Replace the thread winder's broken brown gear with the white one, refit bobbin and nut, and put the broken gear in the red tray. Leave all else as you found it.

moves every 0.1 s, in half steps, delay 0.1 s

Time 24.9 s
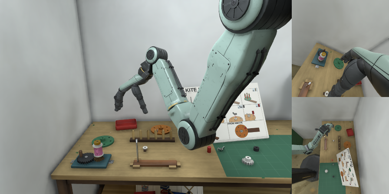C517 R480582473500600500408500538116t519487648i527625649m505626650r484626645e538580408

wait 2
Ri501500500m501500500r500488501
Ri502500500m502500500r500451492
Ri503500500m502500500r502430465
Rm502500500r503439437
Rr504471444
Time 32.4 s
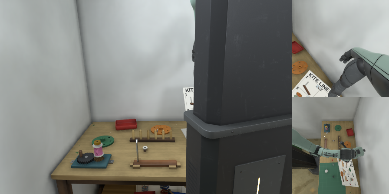C517 R568540532500600500479500598109t519491648i530617650m508620650r487548580e555539444

R400544440500518500500t500506500i500490500m500489500
R404544443500516500500t500504499i500489500m500489500
R407542446499516502500t500502498i500489500m500489500
R412540449499514502500t500506499i500489500m500489500
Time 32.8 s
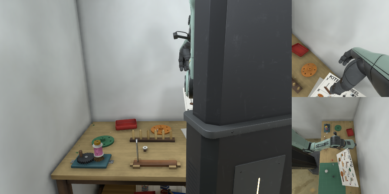C517 R546550520501600500493500600085t520502649i530604650m508607650r487548580e543545422

R418538453500512500500t500509500i500495500m500489500
R423536456500512500500t500510500i500495500m500495500
R427534457499512502500t500511500i501496500m500495500
R430532460499512502500t500511500
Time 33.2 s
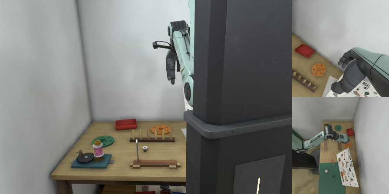C517 R528558509501600500504500600065t520510649i530594650m508594650r487548580e542545406

R430532460499512502500t500506499i500496499m500495499r500500499
R430532460499512502500t500499500i500499500m500499500
R430532460499512502500t499500500
R431532458499512502500t500505500i500499500m500498500
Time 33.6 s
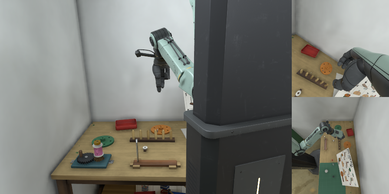C517 R512565500501600501514499599052t520519648i531589650m508590649r487548579e547544400

R429532458499512502500t501520497i499492499m500492498r500500497
R428532460498512501500t500502500i500501500m500501500r500500501
R424534459498512501500m500503501r500500501
R419536455498514501500
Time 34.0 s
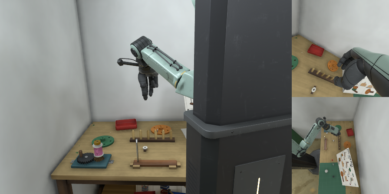C517 R496572491501600501524499597036t520531647i530585649m508586649r487548578e550545403

R412538451498514501500
R405542447498516501500
R400546442498518501500
R398546441498518501500
